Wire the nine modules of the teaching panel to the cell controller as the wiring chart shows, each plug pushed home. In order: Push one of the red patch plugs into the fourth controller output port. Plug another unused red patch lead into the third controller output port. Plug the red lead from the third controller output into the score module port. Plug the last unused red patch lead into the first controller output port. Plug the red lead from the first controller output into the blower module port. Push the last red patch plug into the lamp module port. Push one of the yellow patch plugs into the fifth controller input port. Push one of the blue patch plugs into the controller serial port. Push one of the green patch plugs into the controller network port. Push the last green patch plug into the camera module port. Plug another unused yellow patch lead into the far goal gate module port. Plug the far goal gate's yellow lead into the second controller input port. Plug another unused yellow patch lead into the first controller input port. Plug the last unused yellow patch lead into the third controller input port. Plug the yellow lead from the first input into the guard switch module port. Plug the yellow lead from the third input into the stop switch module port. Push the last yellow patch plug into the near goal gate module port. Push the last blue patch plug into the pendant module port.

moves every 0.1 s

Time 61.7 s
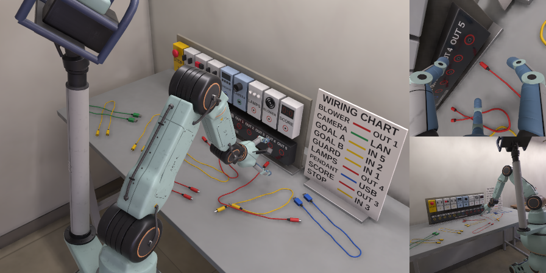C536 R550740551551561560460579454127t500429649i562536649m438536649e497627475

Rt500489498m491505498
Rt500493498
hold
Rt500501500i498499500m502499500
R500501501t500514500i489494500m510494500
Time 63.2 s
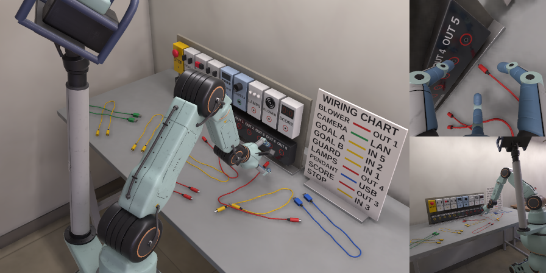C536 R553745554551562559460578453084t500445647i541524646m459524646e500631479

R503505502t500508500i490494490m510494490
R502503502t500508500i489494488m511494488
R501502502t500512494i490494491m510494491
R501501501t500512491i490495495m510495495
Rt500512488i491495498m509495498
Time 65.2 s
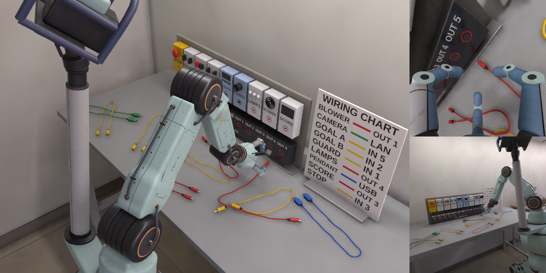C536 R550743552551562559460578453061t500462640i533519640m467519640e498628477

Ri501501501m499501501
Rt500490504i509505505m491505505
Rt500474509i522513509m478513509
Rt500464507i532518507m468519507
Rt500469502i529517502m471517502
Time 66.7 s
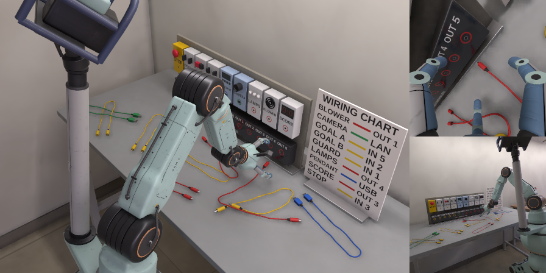C536 R551744552552561560461579454121t500431647i559534647m441534647e499630478

R504504503501500499500t500505500i491494500m509495500
R504505502501500499500t500506500i490494500m510495500
R504505502502499499500t500507500i491494500m510495500
R504504503t500507500i490495500m509495500
R505504503501500499500t500508500i490494500m510494500
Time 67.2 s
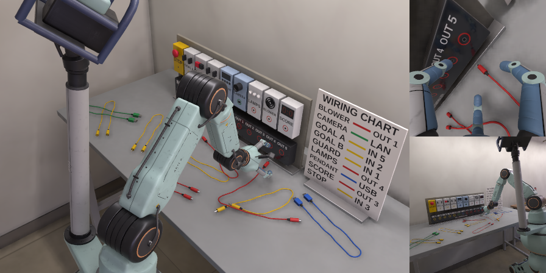C536 R553747554552558562463581455093t500441647i545526647m455526647e501633480

R505504503501500499500t500508500i490494500m510494500
R505504504t500508500i490494500m510494500
R505505505t500508500i489494500m511494500
R504506505t500511500i489494500m511494500
R504505506t500512500i489494500m511493500
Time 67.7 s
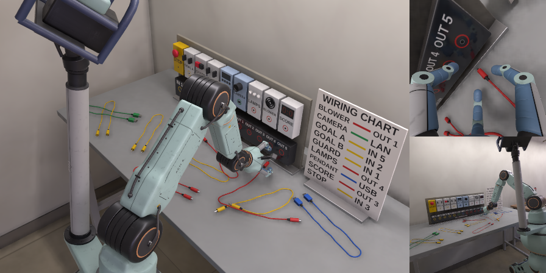C536 R556749556552557563463582456062t500454647i530518647m469518647e503636482

R504505506t500512500i489494500m511493500
R505505505t500513500i495497500m505497500
R505505505t500513500i495497500m506497500
R503506504t500513500i495497500m506497500
R502508503t500505499i496498499m504498499
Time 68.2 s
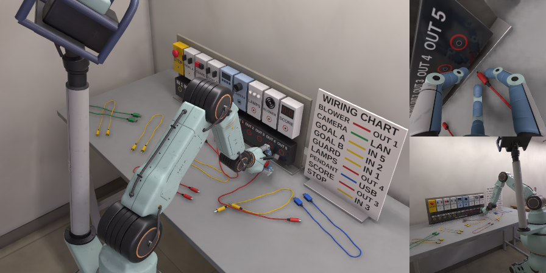C536 R559752559552557563463582456032t500474647i520512647m480512647e505640484

R501507502t500509496i486492493m514492493
R501504501t500503499i497498498m503498498
Rt500511496i488493494m513492494
Rt500517493i481489489m519489488
Rt500521489i475486482m525486482
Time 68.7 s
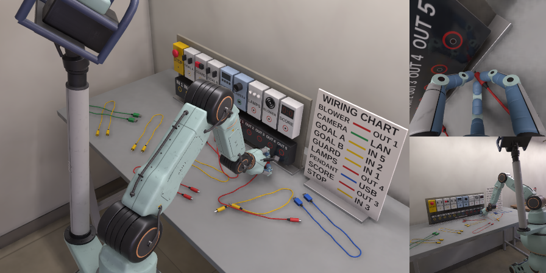C536 R559754560552557563463582456008t500487642i511504643m489503643e505642485

Rt500512493i480491486m520491486
Rt500488507i507509505m492509505
Rt500484509i509510506m491510506
Rt500483509i510512506m490512506
Rt500494502i505505502m496506502
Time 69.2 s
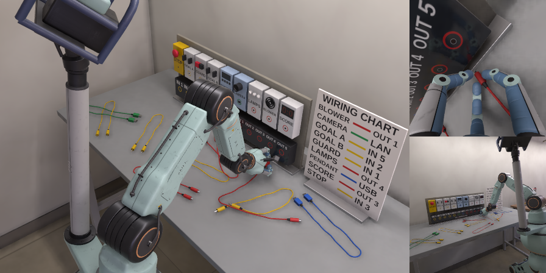C536 R559754560552557563463582456023t500480647i517509647m482509647e505641485

R500499500499501500500t500497499i504504500m497504499
R499498500497504502500i504503500
R499496500496505503500i504503500
R500495500i502501500
R500496499499501501500i499499499m500499500
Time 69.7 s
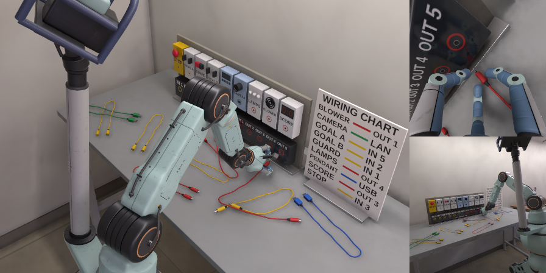C536 R559753560554561558459579455032t500477646i522513647m480512646e503639485

Rm500499500
R500499500i499499500
Rt500503500i497498500m503499500
Rt500504500i496498500m504498500
Rt500504500i496498500m504498500
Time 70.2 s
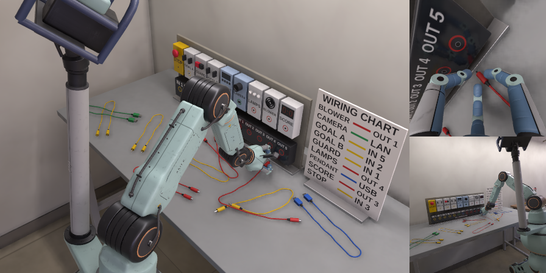C536 R559752559554562558458579455025t500480646i518510646m482510647e503639484

Rt500501500i498499500m502499500
Rt500508497i489494495m511494495
Rt500502500i497498499m503498499
Rt500510496i488493494m512493494
Rt500499501i501500501m499500501
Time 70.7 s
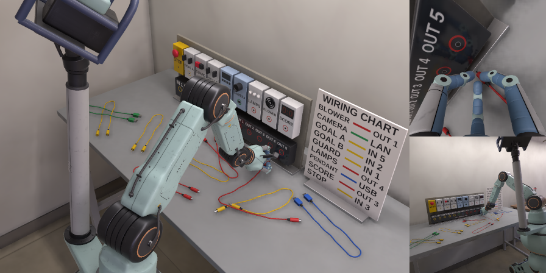C536 R559752559554562558458579455006t500487644i509505643m491505643e503639484

Rt500498502i504502503m496502503
Rt500495503i507504504m493504504
hold
hold
R501503501
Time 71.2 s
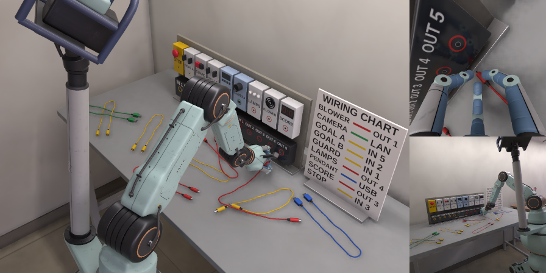C536 R559752559554562558458579455018t500483647i515508647m485508647e503639484

R501505502
R501506502
R500505501
R500504500
R500503500
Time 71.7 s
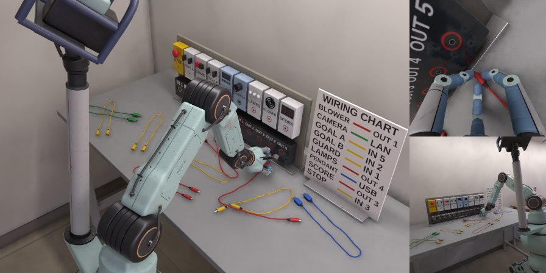C536 R559754560554562558458579455018t500483647i515508646m485508646e504641486

R500503500
hold
hold
R500504500i500503501m500503501
R500506500
Ri500504501m499505501
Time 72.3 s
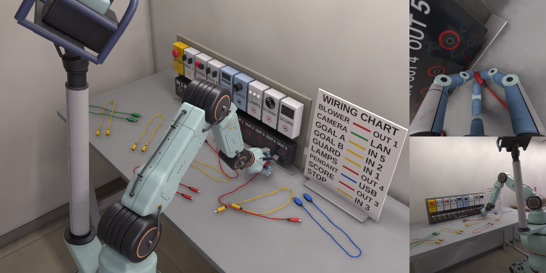C536 R559755560554561558459579455016t500483647i515505646m485505646e504641486

Ri500506502
Rm499507502
Ri501508502m499508502
Rt500501500i500505501m500506502
Rt500505498i495501498m505501499
Rt500510496i489497495m511497496
Rt500514493i483493491m516494491
Ri484494491m516495491
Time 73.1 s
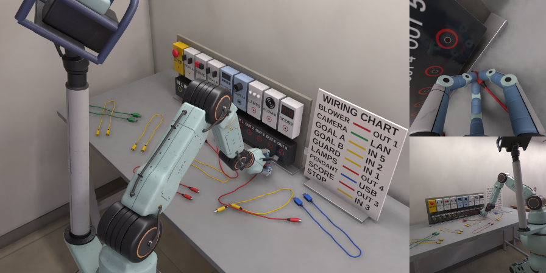C536 R559756560554562558458579455007t500490644i512503644m488502644e504642486

Rm515496492
Rt500507496i485496492
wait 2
R500499499
R499496499
R498492498t500506497i484496492
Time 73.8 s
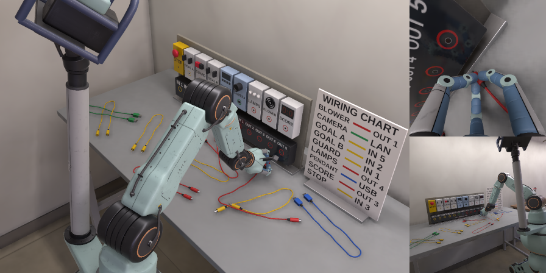C536 R559755560554562558458579455005t500492643i511503644m488502644e504641486

R497488498t500505498m516496492
R496486498500501500500
R495486499500503500500t500504498m516497492
R494486501500504500500t500503498i486496493m514498493
R494487501500505500500t500501499i488497494m512499494
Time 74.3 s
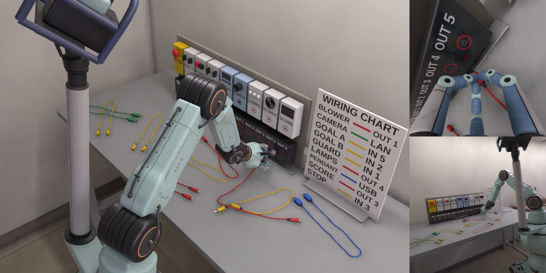C536 R556748559556561556457579456005t500492643i511503644m488503645e500636483

R494486501500506500500i489498495m511499495
R493486502499506500500t500499500i489499495m510500495
R493486503499506500500t500501500i488498494m512499494
R494487503500506500500i487498494
R500491505t500503499i486497493m514497493
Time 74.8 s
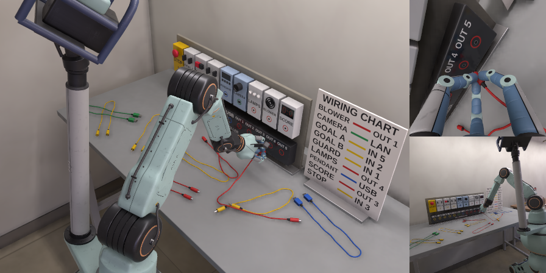C536 R553740560562562549452579461006t500492643i511503645m488503645e495631482

R504495507500502500500t500502499
R506498506t500501499i487498493m512498494
R504499504t500499500i488498494m511499495
R502500501m511500495
R501500500m512499494
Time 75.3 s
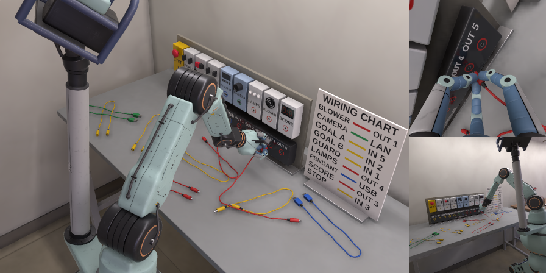C536 R555739562562562548451579462006t500491643i511503645m488503645e495632483

Rt500502500i486497493m514498493
Rt500503499i485497492m515497492
Ri484497491m516497492
R502499502t500501499i486497492m514498493
R503499503t500499500i487498493m513499494
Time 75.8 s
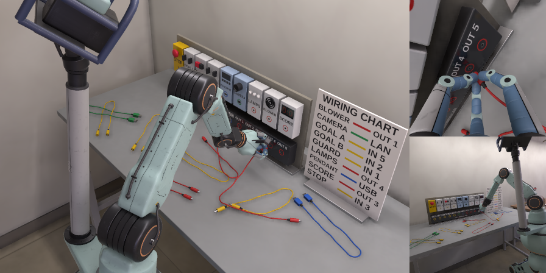C536 R556739563563562548451579462005t500492643i511503644m488503644e495632483

R504499503i488499494m512499495
R503498503i487498494m513499494
R502499502t500501499i485497492m515498492
Rt500502500m516497492
R500500500i484497492
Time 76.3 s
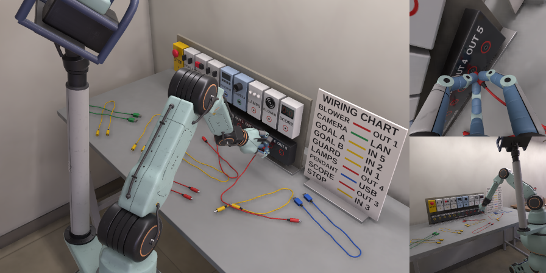C536 R557738564563562548451579462005t500492643i511503644m488503644e495633483

Rt500503499i483496490m517497491
Rt500502499i483496491m516497492
Rt499500500i486498493m514499494
Rt500498501m513500495
R501500501i487499494m512500495
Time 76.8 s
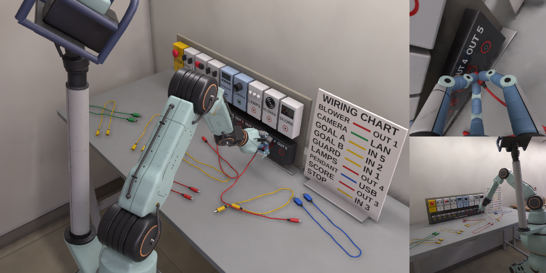C536 R557738564563562548451579462005t500492644i511504644m488504645e495632483

R501500502t500497501i488499494m511500495
R502501502t500501499i492498497m509498496
Ri493498497m508498496
R501500501t500503498i491497496m510497495
Rt500503499i490496495m511497495
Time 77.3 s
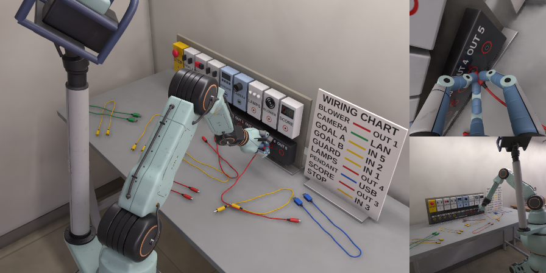C536 R557738564563562548451579462006t500492643i511504645m488504645e496633484

Rt500503498i489496494m512497494
Ri488495494m512496494
R501500501t500502499i489496494m512497494
R502500502
Rt500502499i487496493m513496493
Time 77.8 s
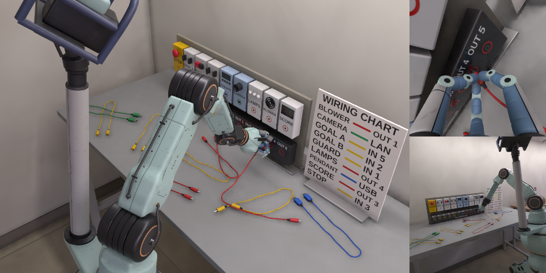C536 R558738565562562548451579462005t500493643i511504644m488504645e496633484

R502500502
Ri488496494m513497494
hold
hold
R503501502
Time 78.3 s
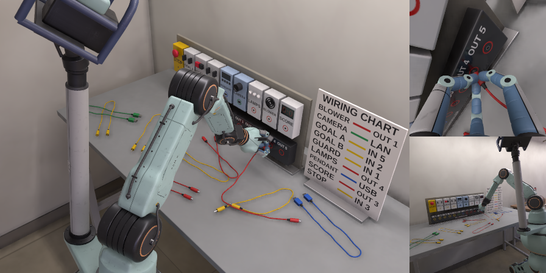C536 R558738565562562548451579462004t500493642i510504644m488503645e496633484

R505502503
hold
Rt500501500m513497493
Ri487495493m514496493
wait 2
R504501503i488496494m513497493
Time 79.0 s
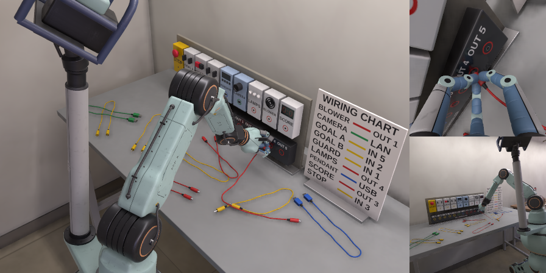C536 R558739565562562548451579462004t500494642i510504644m488504645e496633484

R505501503
R506501503t500500501i489496494
R505501503m513497494
Rt500499500i487495493
Rm513496494
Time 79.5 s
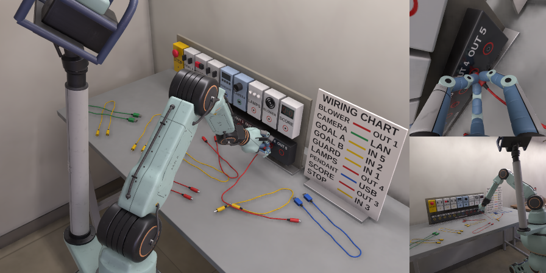C536 R558738565562562548451579462004t500494642i511505644m488505644e496634484

Rt500499500i488496494m511496494
R501500500500500499500t500501500i486495493m513495493
R498499498t500502500i485494492m515495492
R498500498t500503499i484495492m516495492
hold
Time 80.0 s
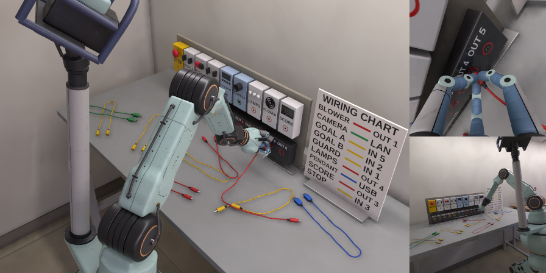C536 R558738565563561548452579462004t500493643i510503644m488503644e496633484

Rt500502499i486498493m514497493
Rt500501500i488499494m512499495
Rt500498501i490501496m510500496
R501500501i491501496m508501497
R503500503t500497501i492502497m508501497
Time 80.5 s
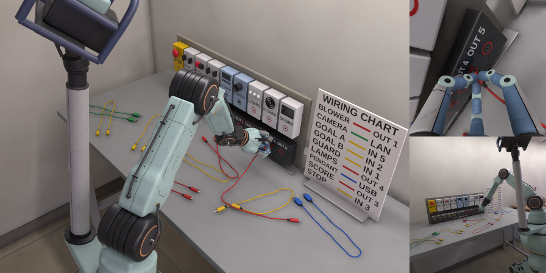C536 R558739565563561548452579462005t500492644i511504645m488504645e496633484

R504500503t500497501i493501497m507501497
R504500504t500499500i494498498m506499498
R504500503t500503499i491496496m509497496
Rt500507496i487494493m513494493
Rt500507496i486493491m514493492
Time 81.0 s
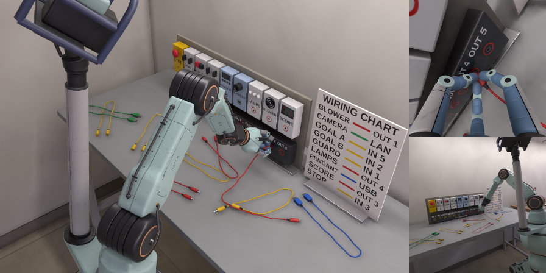C536 R559738565563562548452579461005t500492643i511504645m488505645e496634484

Rt500504498i487494493m513494493
Rt500501499i490496495m509496495
R502500501t500500501i497499499m503499499
R500501500t500498500i501501500m499501500
Rt500496500i503502500m497502500
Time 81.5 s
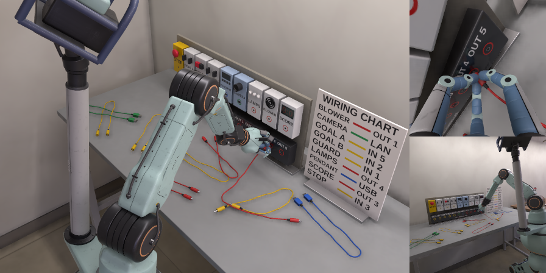C536 R558739565563561548452579462006t500493642i512504645m487505645e496634484

Rt500495500i504503500m496503500
Rt500489502i506506501m494506501
Rt500490503i507507502m494506502
Rt500491504i504505502m497503502
Ri502502501m499501501
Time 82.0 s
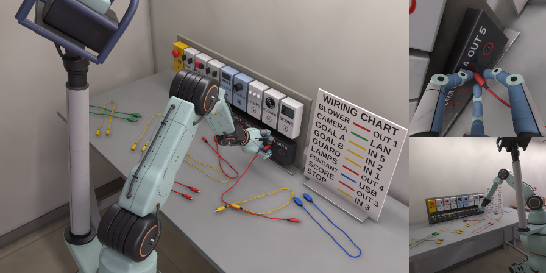C536 R558739565563561548452579462025t500482645i519511646m481511646e496634484

Rt500496502
Rt500492501i502501500m498502500
Rt500491501
Rt500490502
Rt500490503
R501499501501500499500t500490503i501501500m499500500
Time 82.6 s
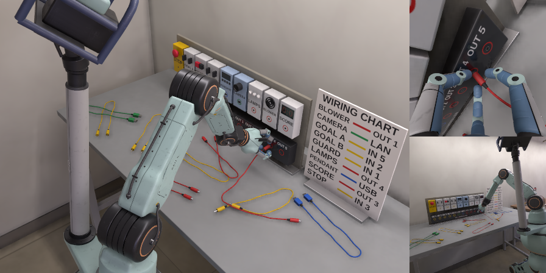C536 R558739565563562548452579462030t500479645i521512646m479512646e496634484

R501500501502500498500t500490503
R501501500504500495500t500489503
R501502499505500493500t500489504
R500502499507501492500t500489504
R499503500508501490500
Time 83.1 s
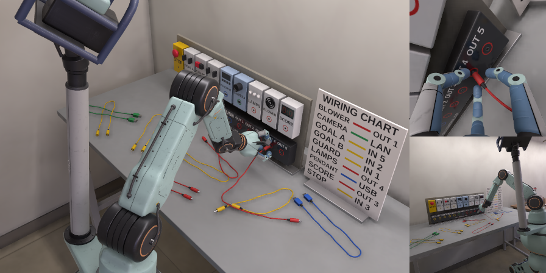C536 R558739564568551552460586468034t500474646i522513646m478512646e496636486

R499504500509500489500
R499504500509500489500
R499503500508500490500t500496501
R499503499507500491500t500498500
R498503498506500493500t500504499
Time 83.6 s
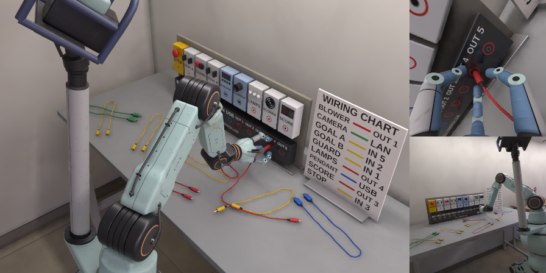C536 R557740564576530558476595482039t500467649i522513646m478512646e498643492

R498502499505500495500t500507498
R499501499503500496500t500507498
hold
hold
hold
Rt500504500i496498500m504498500
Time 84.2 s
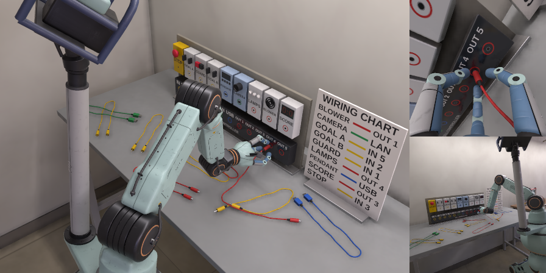C536 R557740564577522559482597487034t500475646i522513646m478512646e498646494

Rt500505500
Ri496497500
Rt500505500i496497500m504498500
Rt500505500i496497500m504498500
Rt500502500i498499500m502499500
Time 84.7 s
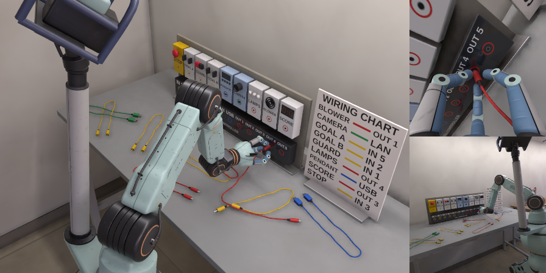C536 R557740564577522559482597486021t500482646i516509647m484510646e498646494

Rt500506498i492496497m508496497
Rt500501500i498499500m502499500
Rt500506497i492496496m507496496
Rt500511494i486492491m514492491
Rt500519489i476486483m524486483
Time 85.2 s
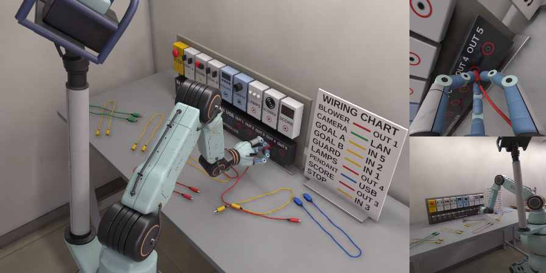C536 R557740564577522559482597487009t500487644i511506645m489506644e498646494

Rt500520488i474485480m526486480
Ri475486481
Ri475487481m524487482
hold
hold
R501500501
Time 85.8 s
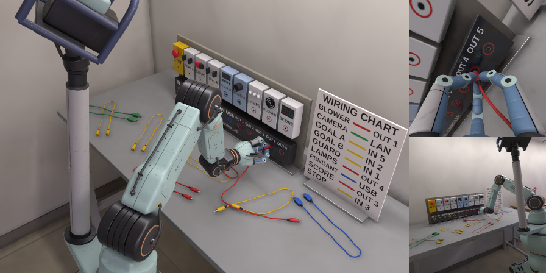C536 R557740564577522559482597487007t500489644i510505644m490505644e498646494

R502499502
R504499503
R506499505
R506499505
hold
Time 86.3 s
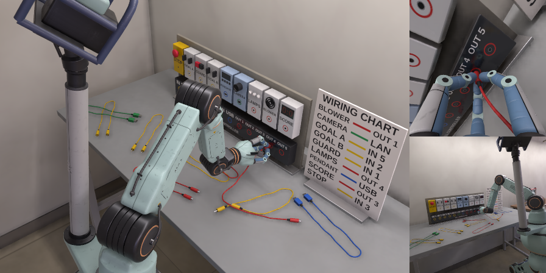C536 R558740565577522559482597486007t500489643i510506644m490506644e498647494

hold
hold
hold
R504500503
R505500503
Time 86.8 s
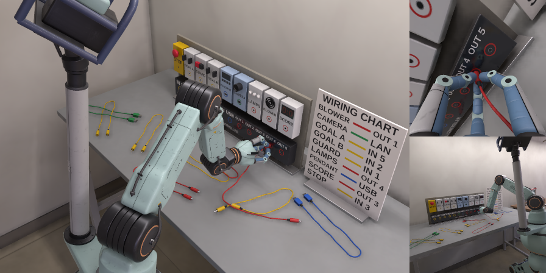C536 R558740565577523559482597486007t500489643i510506644m490506644e499647494

R505499504
R505499504
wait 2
R506500505
R506500506
R506500506
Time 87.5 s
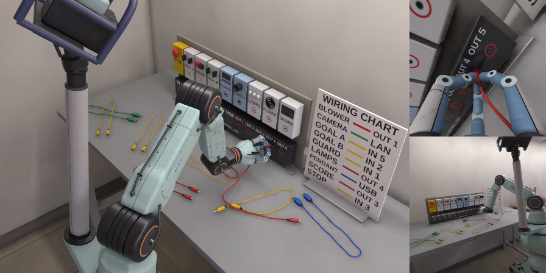C536 R558740565577523559482597486006t500490643i510506644m490506643e499647494

hold
hold
R503500503
R500500500
R500500500
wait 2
Rt500509495i487492492m513492492
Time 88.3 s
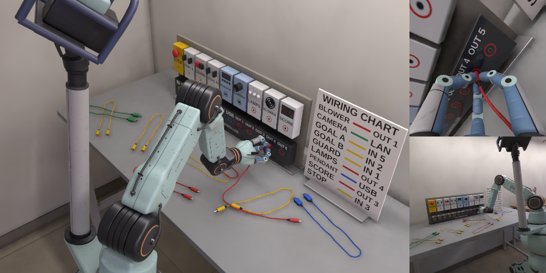C536 R558740565577522559482597486007t500489644i510506644m490506644e499647494

Rt500499500i499500500m501500500
Rt500498500i502501500m498501500
Rt500496500i503502500m497502500
Rt500492501i507504501m493504501
Rt500489502i509506501m491505502
Rt500492502i508505502
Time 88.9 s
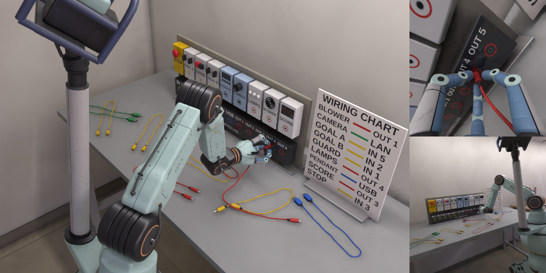C536 R558740565577522559482597486023t500480645i517509645m483510645e499647494

hold
Rt500498501
Rm499501501
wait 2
R496494497
R493487494
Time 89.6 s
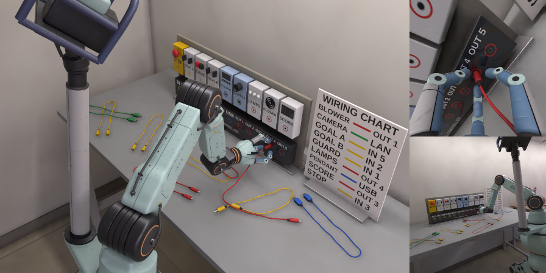C536 R558739564577522559482597486033t500476646i521513646m479513647e498646493

R489482493499498498500
R485481494498496495500
R485488499497493491500
R488497505496491488500t500501500i499499500m502499500
R490502507495490487500m501499500
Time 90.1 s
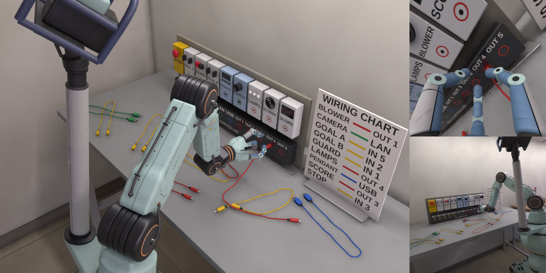C536 R550732563574516566496598481033t500476646i521512646m479513647e496641491

R491502507495490487500
R490503507495489487500
R490502507496489487500i499500500m501499499
R490503507496489487500m501500500
R491503507495489487500m501500500
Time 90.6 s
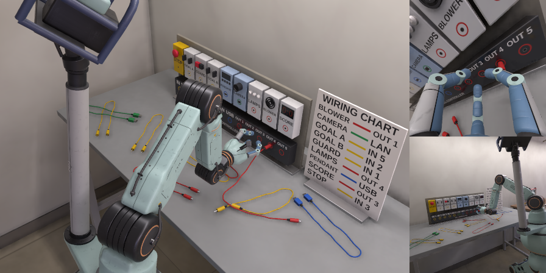C536 R545733568562506578524593474030t500477646i520512646m480511646e499646493

R491502506495489488500m499500500
R490502506495489488500i499499500m501499500
R490502507496489487500t500501500i500499500m500499500
R491502507496489487500t500501500m501500500
R491502508495489487500t500504499i495497498m505497498
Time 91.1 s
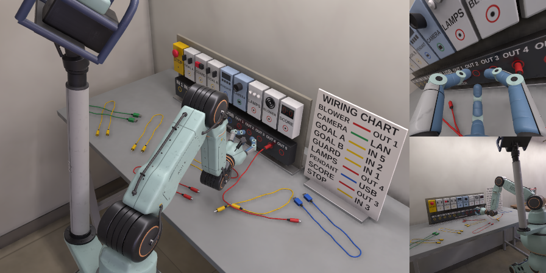C536 R539734572546501589551582473029t500477646i520511646m480511647e503650493

R491502508495489487500t500500501i499500500m501500500
R491502507495490487500t500503499i495498498m505497498
R491501507495490487500t500499500i501501500m499500500
R491501508495489488500i502501501m498501501
R491502507495489488500t500499500i502501501m499501501
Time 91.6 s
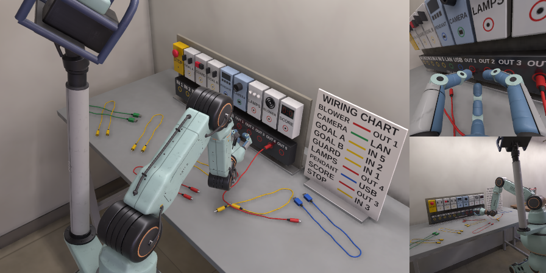C536 R533735576528501596574564478024t500479646i517510645m483509646e506651492

R491502506496489487500t500500501m499501501
R491502507496489488500
R491501507495489488500
R491501507495489487500t500501500m501500500
R491501507495489487500m500500501
